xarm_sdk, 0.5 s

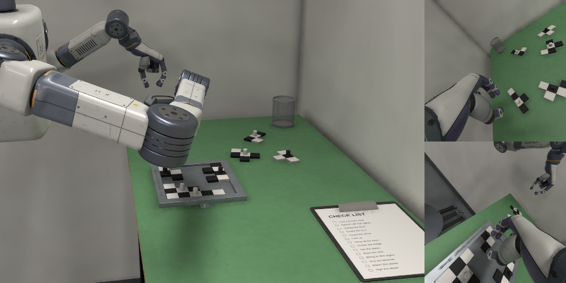R 426 62 903, 2 3 -100, -30 95 2, 30, tips 15 24 124, 24 70 125, 6 69 125, -10 40 66, -21 39 60. L 421 458 985, 0 0 -100, -96 -28 0, 28, tips 15 -25 124, 24 -67 125, 6 -68 125, -10 -40 66, -21 -39 59. Base. Camera 265 -1307 1432, 18 92 -35, 98 -20 0
right.set_servo_cartesian([426.5, 62.0, 903.4, 178.6, 1.4, -162.6])
right.set_gripper_position(267)
right.move_thumb(14.7, 24.3, 124.3)
right.move_index(23.6, 69.5, 125.0)
right.move_middle(6.0, 69.3, 125.1)
right.move_ring(-9.6, 39.9, 66.1)
right.move_little(-21.1, 39.1, 59.7)
left.set_servo_cartesian([420.6, 457.7, 984.7, -180.0, 0.0, -73.7])
left.set_gripper_position(246)
left.move_thumb(15.4, -25.1, 124.1)
left.move_index(23.6, -67.4, 124.6)
left.move_middle(6.0, -68.3, 124.9)
left.move_ring(-10.1, -40.1, 65.7)
left.move_little(-21.5, -38.8, 59.1)
base.move(0.0, 0.0, 0.0)

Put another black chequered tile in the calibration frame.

right.set_servo_cartesian([449.0, -26.5, 902.8, 179.1, 0.7, -182.6])
right.move_thumb(14.7, 24.5, 124.3)
right.move_index(23.7, 69.5, 125.0)
right.move_middle(6.0, 69.1, 125.0)
right.move_little(-21.1, 39.4, 59.2)
left.set_servo_cartesian([435.7, 453.9, 935.4, -180.1, -0.1, -64.2])
left.set_gripper_position(266)
left.move_thumb(15.4, -24.1, 124.1)
left.move_index(23.6, -69.4, 124.7)
left.move_middle(6.0, -69.3, 124.9)
left.move_ring(-10.1, -40.8, 66.3)
left.move_little(-20.7, -39.5, 59.4)
